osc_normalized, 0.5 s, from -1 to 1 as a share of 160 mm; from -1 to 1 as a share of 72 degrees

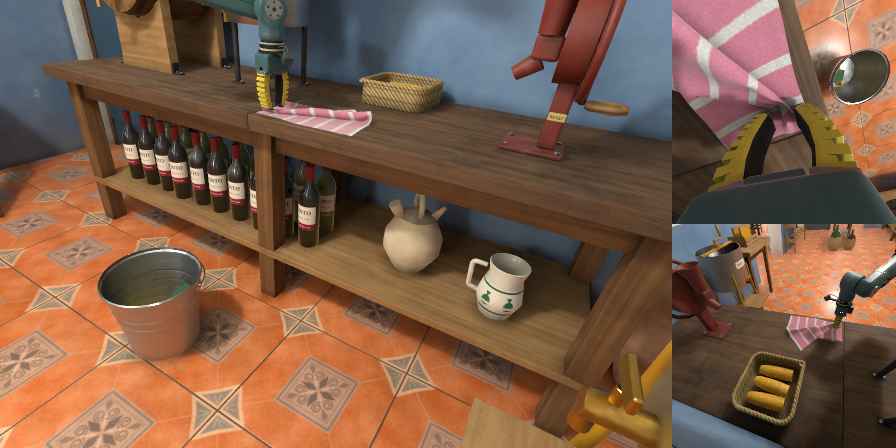R 74 87 722, 0 1 -100, 37 -93 0, 29. Base. Camera 1064 -292 980, -73 45 -51, 49 87 7

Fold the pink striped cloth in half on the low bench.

[0.001, 0.003, -0.059, 0.000, 0.000, 0.000, 0.39, 0.000, 0.000, 0.000]
